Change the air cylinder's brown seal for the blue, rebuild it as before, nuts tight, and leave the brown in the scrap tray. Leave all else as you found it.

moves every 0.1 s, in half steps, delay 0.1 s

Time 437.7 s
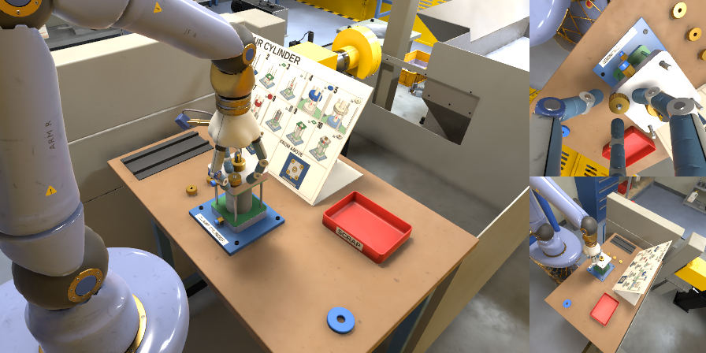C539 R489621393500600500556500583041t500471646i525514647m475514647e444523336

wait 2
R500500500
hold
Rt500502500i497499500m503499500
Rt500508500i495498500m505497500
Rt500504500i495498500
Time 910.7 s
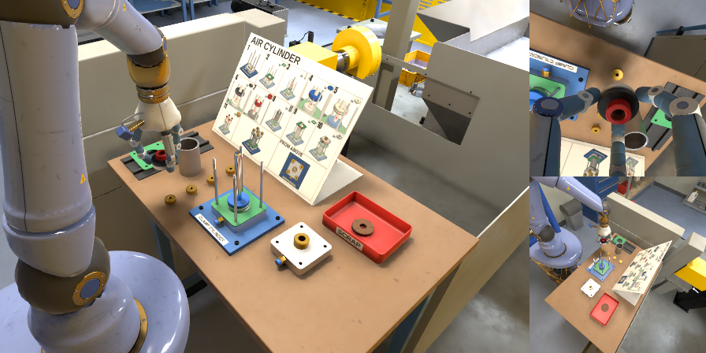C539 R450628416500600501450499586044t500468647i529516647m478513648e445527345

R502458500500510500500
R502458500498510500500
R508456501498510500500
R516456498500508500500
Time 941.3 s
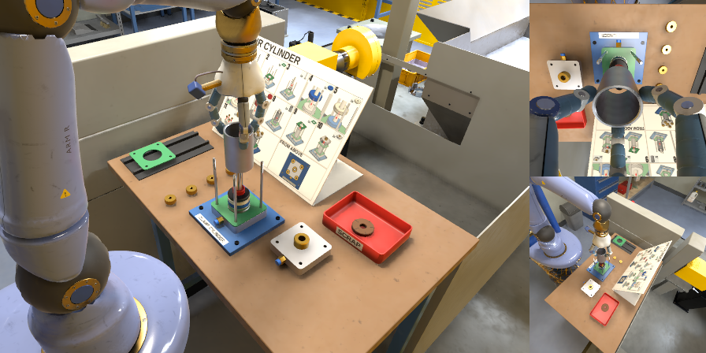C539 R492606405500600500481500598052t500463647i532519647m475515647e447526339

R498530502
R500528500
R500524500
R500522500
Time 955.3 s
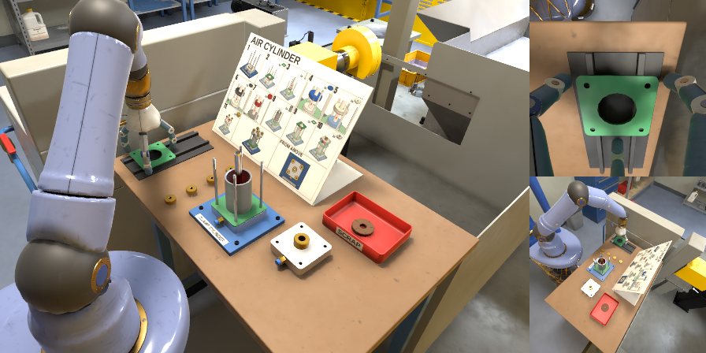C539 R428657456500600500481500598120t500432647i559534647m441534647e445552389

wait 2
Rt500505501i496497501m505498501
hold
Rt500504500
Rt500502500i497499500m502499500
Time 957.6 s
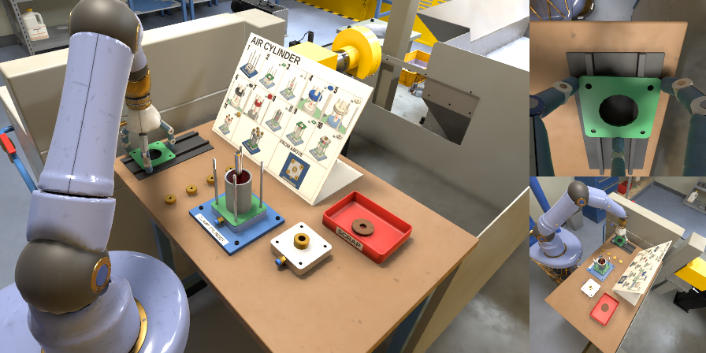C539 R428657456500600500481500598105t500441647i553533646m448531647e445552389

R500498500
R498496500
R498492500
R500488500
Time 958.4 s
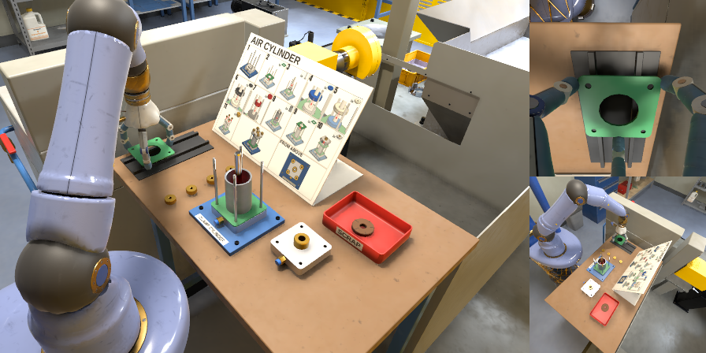C539 R428653456500600501481500598105t500441647i555532646m449531647e445550387

R502490500
hold
hold
hold
R500492500
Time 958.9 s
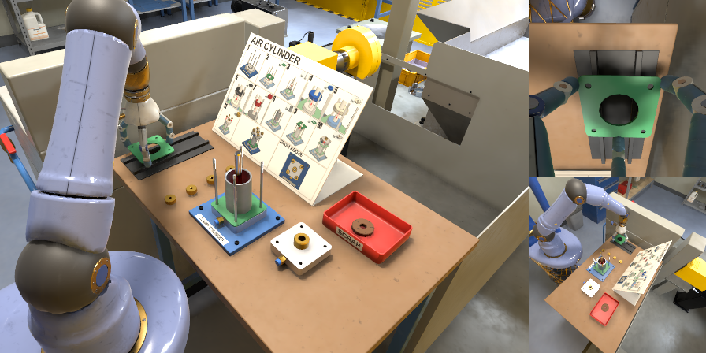C539 R428652456500600500481500598105t500441647i555532646m449531647e445550387

R500482500
R500476498
R500474498
R500472500
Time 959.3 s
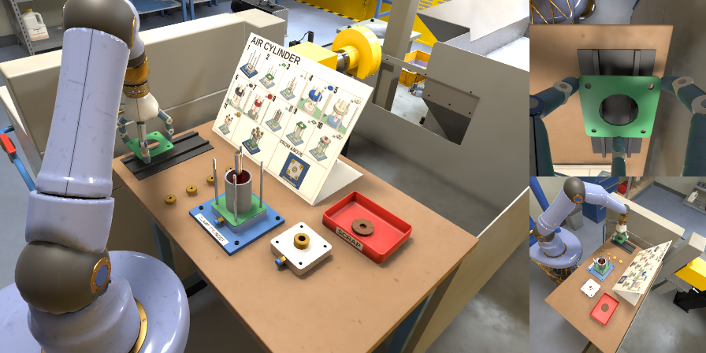C539 R428647456500600501481500598105t500441647i555532646m449531647e445548385

R502470500
R502466498
R500464498
R498462500
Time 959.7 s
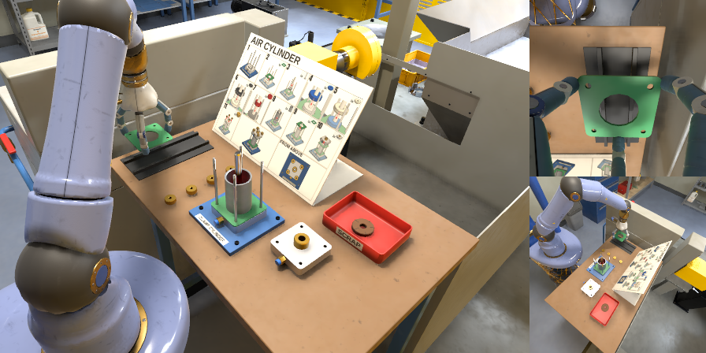C539 R428640456500600501481499598105t500441647i555531646m449531647e445546382

R498460500
R498458502
R500456502
R502454500
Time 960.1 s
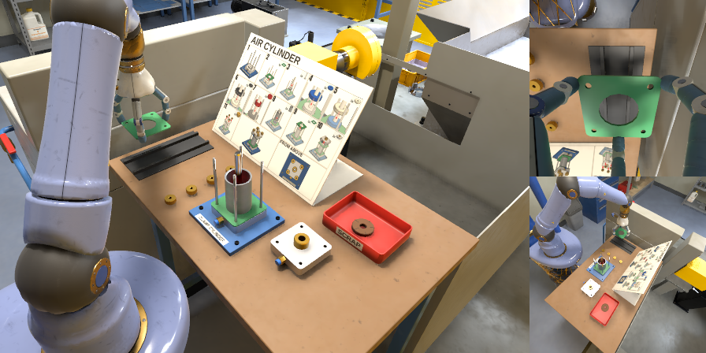C539 R428631456500600501481499598105t500441647i555531646m449531647e444543380

R504454496
R509452495
R513450491
R520452486
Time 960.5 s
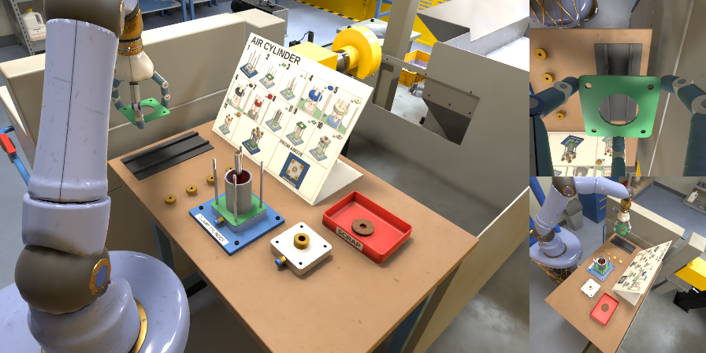C539 R430620455500600501481499598105t500441647i555531646m449531647e444541376

R526454483
R531462477
R533466473
R538472468
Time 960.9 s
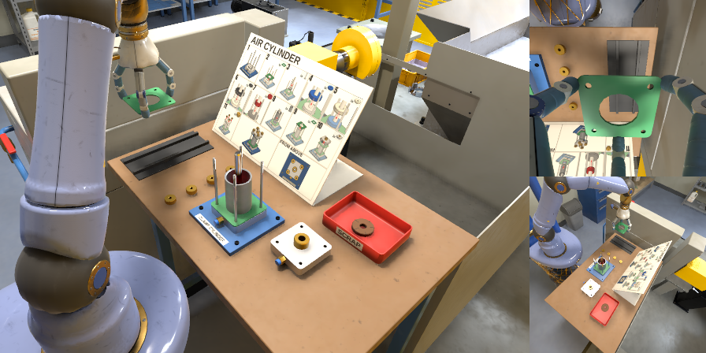C539 R436611450500600501481499598105t500441647i555531646m449531647e446537370

R542480464
R542486462
R540492460
R542496460
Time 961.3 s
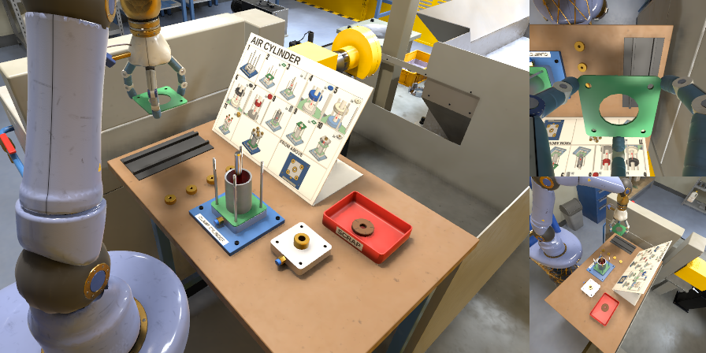C539 R445608442500600501481499598105t500441647i555532646m449531647e447532361

R544498462
R542502462
R542504462498498500500
R544502462
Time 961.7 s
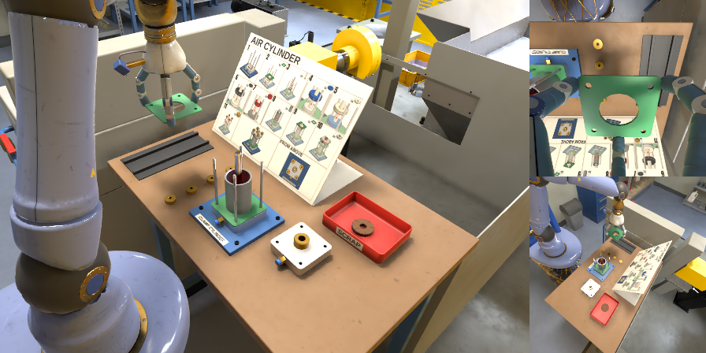C539 R454609433500600501480499598105t500441647i555532646m449531647e447529353

R544500464
R544500462
R544498462
R542498464
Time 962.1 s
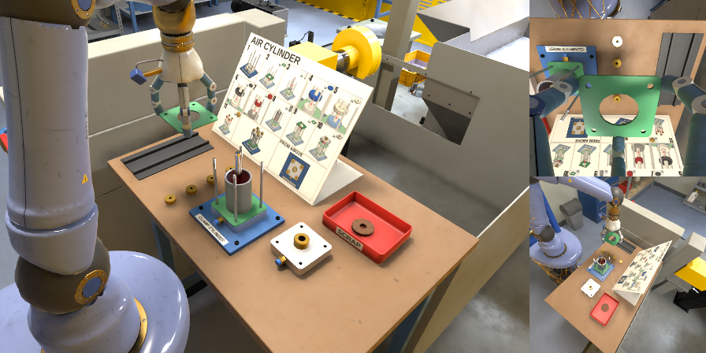C539 R464609425500600501480499598105t500441647i555532646m449531647e447528347

R540500466
R540502466
R542504466
R542502468
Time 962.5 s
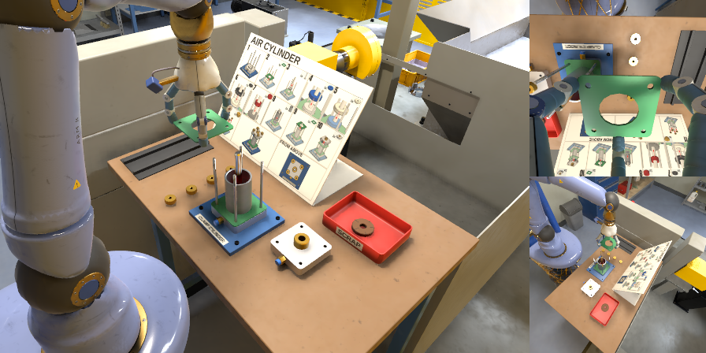C539 R473609417500600500480500598105t500441647i555532646m449531647e446527343

R539502470
R535500470
R533500469
R531500471
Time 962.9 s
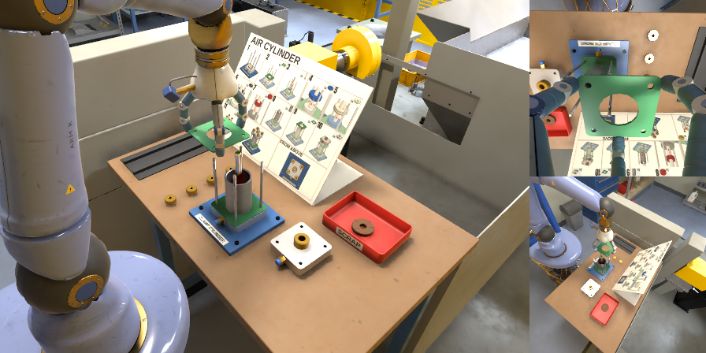C539 R481610410500600500480500598105t500441647i555532646m449531647e446526340

R531500475
R529500477
R527504477
R518512480
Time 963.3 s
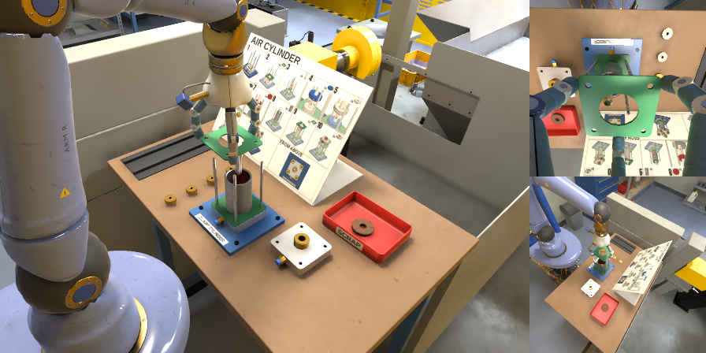C539 R487610405500600500480500598105t500441647i555532646m449531647e446526338

R511520487
R507524495
R502524498
R500522500
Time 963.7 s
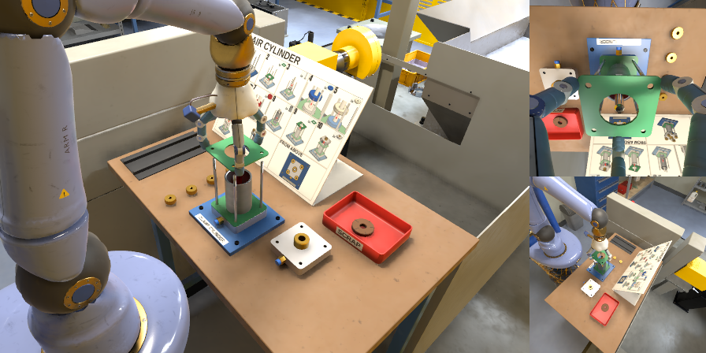C539 R489615403500600500480500598105t500441647i555532646m449531647e447526339

R498518500
R500510500
R500502500
hold
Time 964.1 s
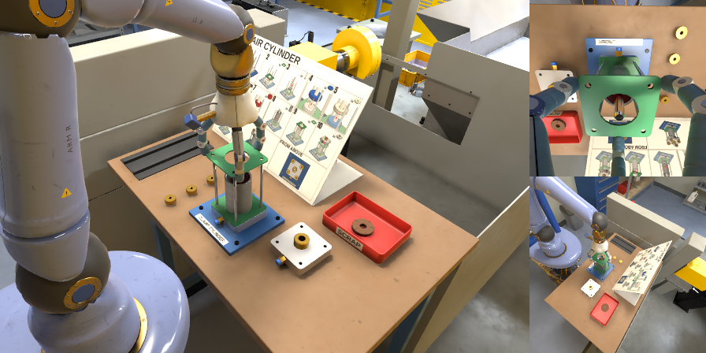C539 R489618403500600500480500598105t500441647i555532646m449531647e448526340

hold
R500500500
R502500502
R502500504
R502502502
R502502500
R502502500
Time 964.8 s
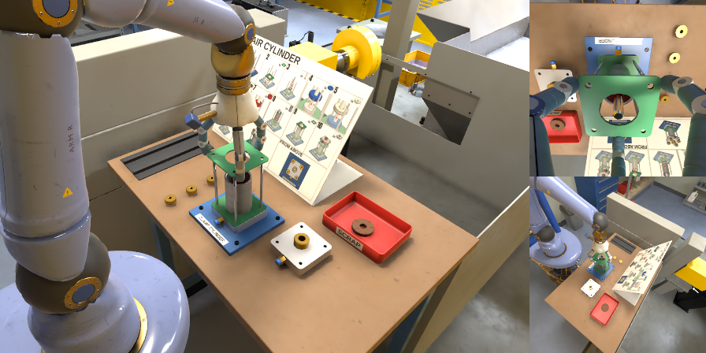C539 R489618404500600500480500598105t500441647i555532646m449531647e448526340

R502502500
R500504498
R500504498
R502502500
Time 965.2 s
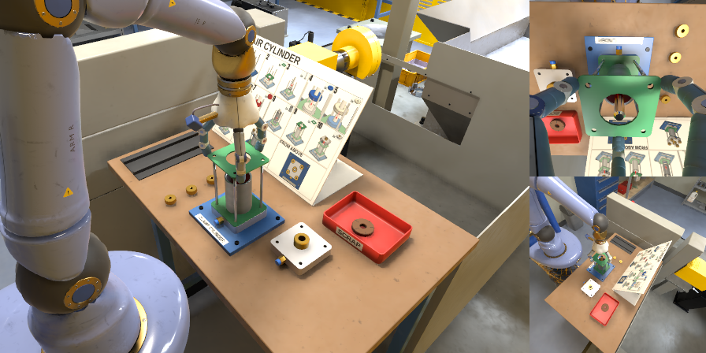C539 R489619404500600500480500598105t500441647i555532646m449531647e448526340

R502502500
R500504500
R498504500
R498504500
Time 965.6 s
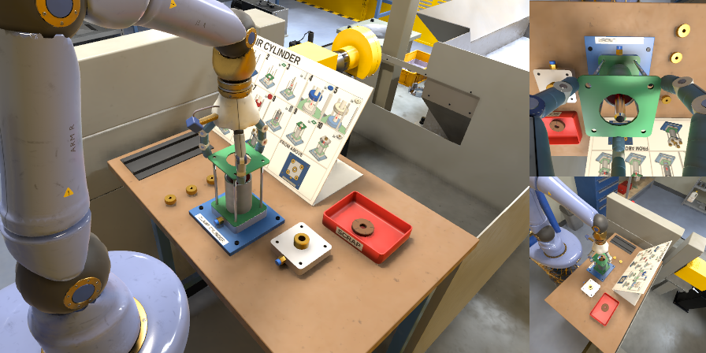C539 R490620404500600500480500598105t500441647i555532646m449531647e449526341

R500504500
R500506498
R500506498
R500506500
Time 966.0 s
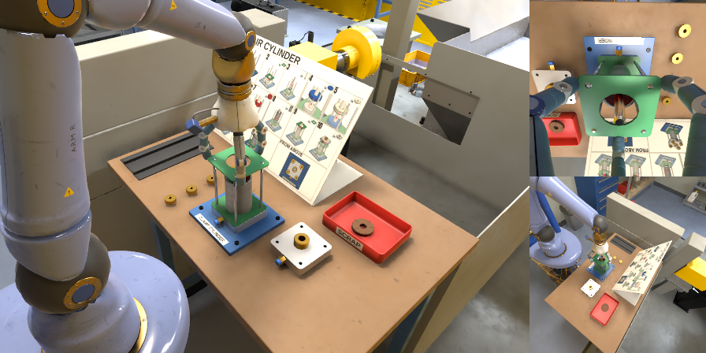C539 R490621404500600500480500598105t500441647i555532646m449531647e449526341

R500506500
hold
hold
hold
